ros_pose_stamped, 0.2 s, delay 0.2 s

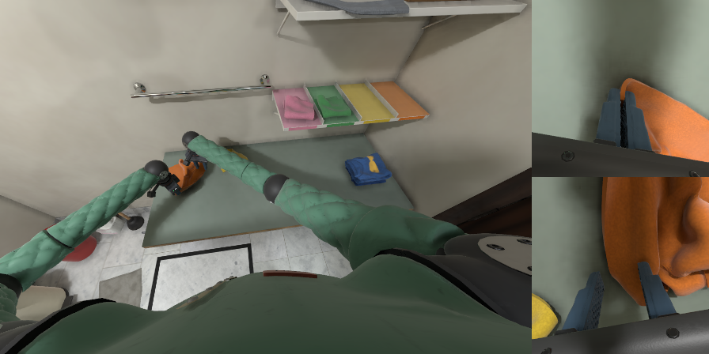R 817 262 799, 2 6 -100, 26 96 7, 37. L 662 374 806, 9 0 -100, 76 65 7, 3. Base. Head -9 54. Camera 136 -3 1603, 57 -9 -82, -15 -99 1
right_pose: {position: {x: 0.8174, y: 0.2618, z: 0.7991}, orientation: {x: 0.130, y: 0.991, z: 0.033, w: 0.005}}
right_gripper: {position: 0.0371}
left_pose: {position: {x: 0.6621, y: 0.3740, z: 0.8065}, orientation: {x: 0.419, y: 0.907, z: 0.017, w: 0.041}}
left_gripper: {position: 0.0029}
base: {forward: 0.0000, left: 0.0000, turn_left: 0.000}
head: {pan: -0.151, tilt: 0.949}

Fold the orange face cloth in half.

right_pose: {position: {x: 0.8169, y: 0.2619, z: 0.7749}, orientation: {x: 0.134, y: 0.990, z: 0.033, w: 0.005}}
left_pose: {position: {x: 0.6619, y: 0.3741, z: 0.8067}, orientation: {x: 0.420, y: 0.906, z: 0.017, w: 0.041}}
left_gripper: {position: 0.0026}
head: {pan: -0.152, tilt: 0.947}
